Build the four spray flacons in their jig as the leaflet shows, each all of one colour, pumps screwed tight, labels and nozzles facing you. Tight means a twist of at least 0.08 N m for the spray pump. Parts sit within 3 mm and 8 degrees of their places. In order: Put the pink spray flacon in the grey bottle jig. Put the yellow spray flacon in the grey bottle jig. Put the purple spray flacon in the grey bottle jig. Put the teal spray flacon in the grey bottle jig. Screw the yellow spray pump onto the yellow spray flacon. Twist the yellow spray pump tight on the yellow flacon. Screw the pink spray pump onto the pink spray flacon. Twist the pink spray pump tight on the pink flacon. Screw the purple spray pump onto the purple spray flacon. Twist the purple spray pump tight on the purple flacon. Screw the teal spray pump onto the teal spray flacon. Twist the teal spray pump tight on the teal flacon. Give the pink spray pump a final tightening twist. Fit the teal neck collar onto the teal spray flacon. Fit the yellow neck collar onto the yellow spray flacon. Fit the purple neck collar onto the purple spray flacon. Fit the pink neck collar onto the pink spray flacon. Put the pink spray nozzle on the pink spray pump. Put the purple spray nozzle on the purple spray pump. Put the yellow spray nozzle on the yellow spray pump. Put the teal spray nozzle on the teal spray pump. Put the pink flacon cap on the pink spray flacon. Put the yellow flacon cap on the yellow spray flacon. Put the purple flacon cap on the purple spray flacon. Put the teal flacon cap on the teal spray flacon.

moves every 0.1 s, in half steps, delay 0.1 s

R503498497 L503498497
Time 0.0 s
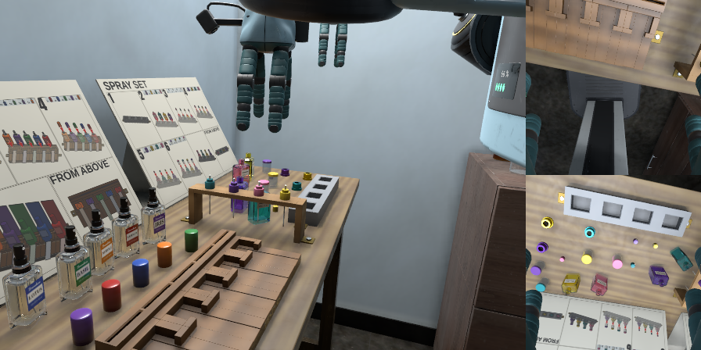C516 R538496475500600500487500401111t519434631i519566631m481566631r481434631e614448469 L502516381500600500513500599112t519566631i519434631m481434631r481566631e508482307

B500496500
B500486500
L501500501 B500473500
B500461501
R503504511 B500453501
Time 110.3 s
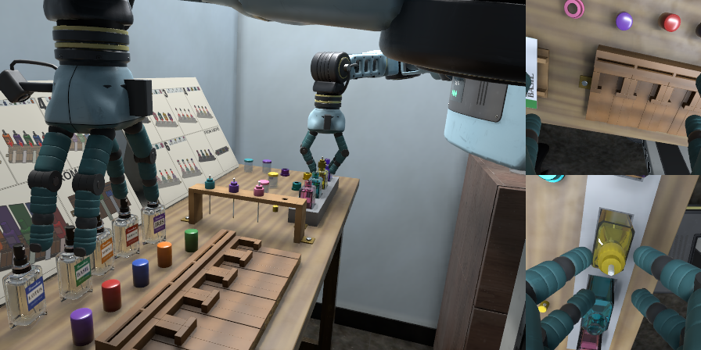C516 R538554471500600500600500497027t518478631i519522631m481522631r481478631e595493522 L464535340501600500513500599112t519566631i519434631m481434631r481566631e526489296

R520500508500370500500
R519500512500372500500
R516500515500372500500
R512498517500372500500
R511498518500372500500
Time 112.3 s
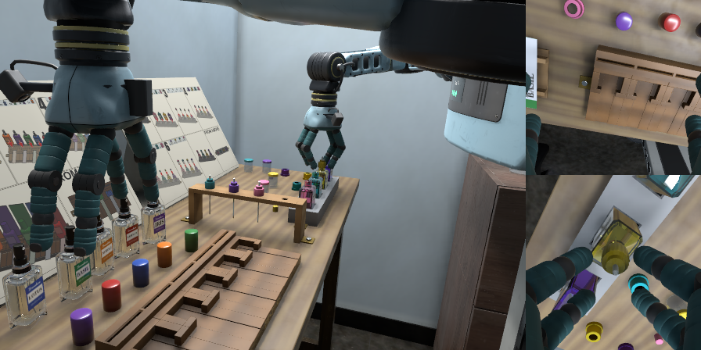C516 R537554480501600500404501471027t518478631i519522631m481522631r481478631e600489522 L464535340501600500513500599112t519566631i519434631m481434631r481566631e526489296

hold
hold
R501498499
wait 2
R501498499
Rt500505500i500495500m500495500r500505500
hold
Rt500505500m500495500r500505500
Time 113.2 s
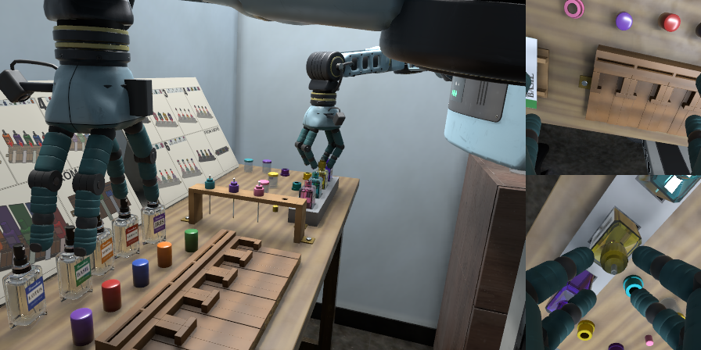C516 R537554480501600500406501467023t518480631i519520631m481520631r481480631e600489522 L464535340501600500513500599112t519566631i519434631m481434631r481566631e526489296

Rt500505500i500495500m500495500r500505500
Rt500505500i500496500m500495500r500505500
Rt500503500i500501500m500495500r500505500
Rt501500500i500501500m500495500r500505500
Rm500495500r500505500
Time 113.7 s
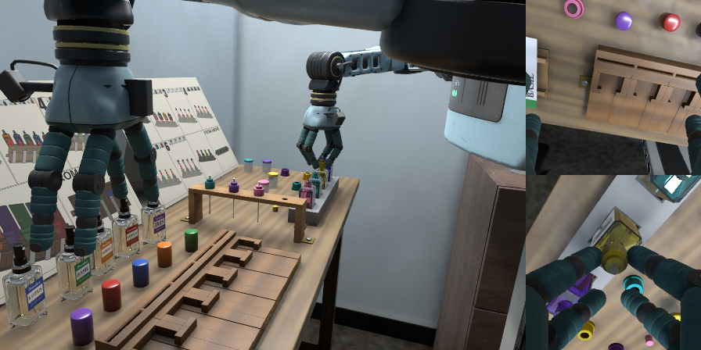C516 R537554480501600500406501467016t518485632i519518631m481513631r481487631e600489522 L464535340501600500513500599112t519566631i519434631m481434631r481566631e526489296

Rm500495500r500505500
Rm500495500r500505500
Rm500495500r500505500
Rt500504498i500495498m500497498r500503498
Rt500509497i500488496m500490495r500509495
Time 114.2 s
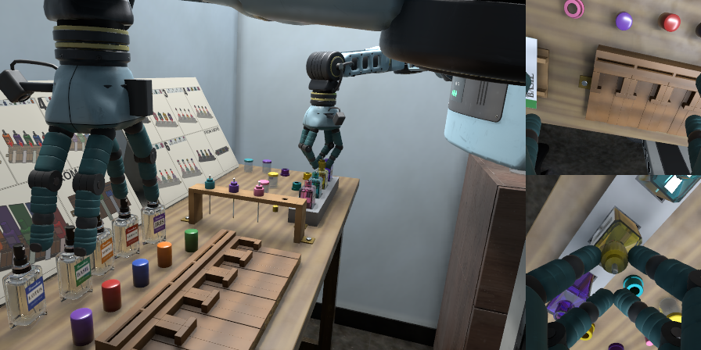C516 R537554480501600500406501467017t519484632i519518631m481507631r481493631e600490522 L464535340501600500513500599112t519566631i519434631m481434631r481566631e526489296

R503498500501506501500t500513495i500481493m500484491r500516491
R506498500501518501500t500513495i500480492m500483491r500517491
R507498501500534500500
R510500501500550500500
R511500500500562500500m500484491
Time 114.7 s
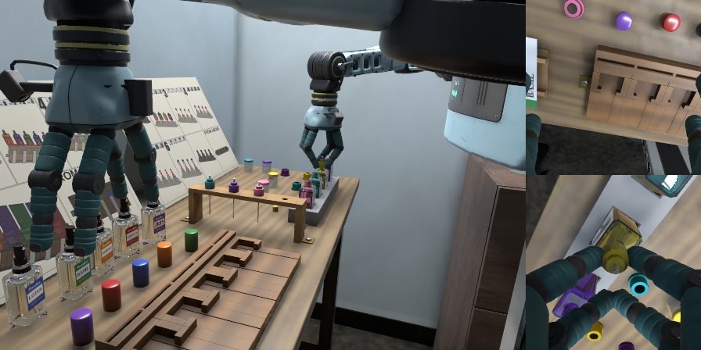C516 R537554480501600500402501478013t519487631i519516631m481505630r481494630e600489522 L464535340501600500513500599112t519566631i519434631m481434631r481566631e526489296

R514500499500568500500
R514498499500570500500
R514498499500570500500
R514498497500570500500
R514500497500572500500
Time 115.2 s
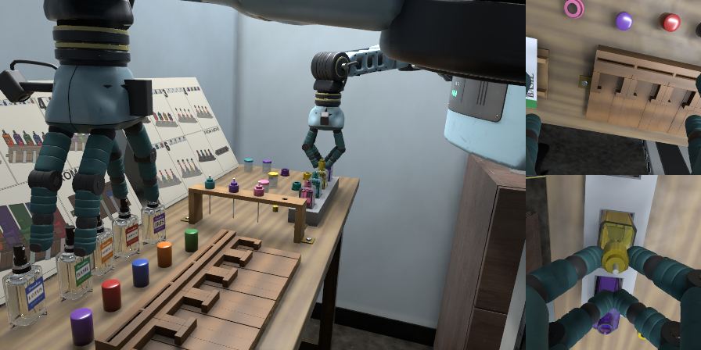C516 R539554480501600500403501525013t519487631i519516631m481505630r481494630e602487522 L464535340501600500513500599112t519566631i519434631m481434631r481566631e526489296

R514500494500572500500
R512500492500572500500
R511500491500570500500
R511500491500570500500
R511500491500572500500
